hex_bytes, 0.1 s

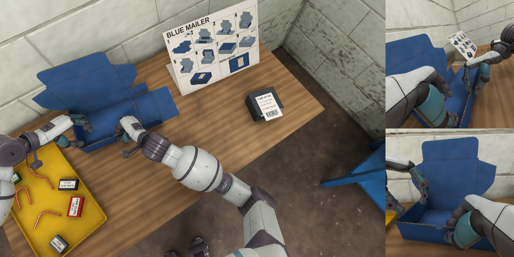R -305 916 294, -59 81 -5, -29 -15 95, 0, tips 22 48 152, 31 64 155, 7 66 154. L -422 847 270, 30 95 5, -41 17 -89, 40, tips 21 -28 153, 29 -88 155, 6 -88 154. Base. Camera 978, 0 94 33, 100 0 0

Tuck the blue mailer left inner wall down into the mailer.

80975C7ED7CF7E8849FFF80080080080080080080080080088A85682383584C77EAA6800800800800800800800800800800800800
